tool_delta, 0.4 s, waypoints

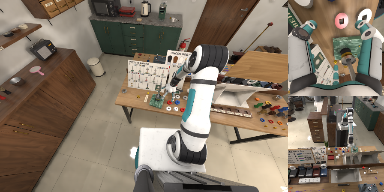R 227 796 533, -16 99 -3, -96 -16 -22, 148, tips 0 -82 147, 78 -26 147, 48 66 147, -48 66 147, -78 -26 147. Base. Camera 888, 0 84 54, 100 0 0

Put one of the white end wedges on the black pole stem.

R502469477502499520491t500506501i494502502m496494502r504494502l506502502 B500500500
